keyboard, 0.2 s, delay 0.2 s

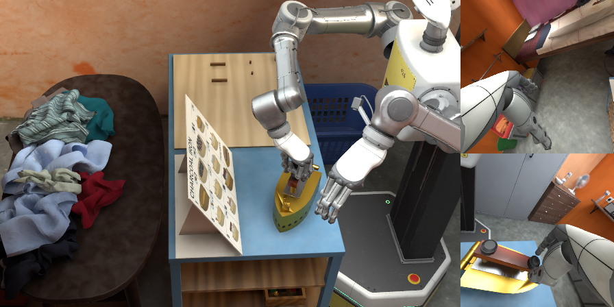R 233 1271 1194, -1 100 1, 80 1 -59, 23, tips 14 23 134, 16 78 136, 7 47 80, -11 44 71. L 272 979 853, 0 100 0, 72 0 70, 104, tips 9 10 133, 25 -112 135, 7 -113 135, -11 -113 131. Base. Camera 1446, 2 71 71, 100 -3 0

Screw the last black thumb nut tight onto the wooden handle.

R> a1 s1 q16 x1
